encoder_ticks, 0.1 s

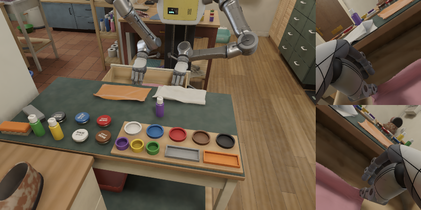R joints 96 33 -132 121 -162 79 -33, 557 -182 741, 31 -6 -95, 95 -8 31, 15, tips 16 35 134, 25 66 135, 7 66 135, -11 67 131. L joints 51 35 -93 115 -10 -84 109, 563 19 740, 34 -9 -94, -94 2 -34, 19, tips 16 -33 134, 25 -68 135, 7 -69 135, -11 -69 131. Torso joints 650. Base. Camera 1506 62 1376, -77 -11 -63, -15 99 0
3144,2421,542,3425,200,2945,1674,15,16,35,134,25,66,135,7,66,135,-11,67,131,2630,2443,987,3357,1936,1091,3285,19,16,-33,134,25,-68,135,7,-69,135,-11,-69,131,650,0,0,2048

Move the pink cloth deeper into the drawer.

3175,2437,544,3437,217,2928,1665,30,15,28,134,25,74,135,7,74,135,-11,75,132,2648,2450,1002,3378,1960,1079,3272,30,15,-28,134,25,-74,135,7,-74,135,-11,-74,131,651,0,0,2048
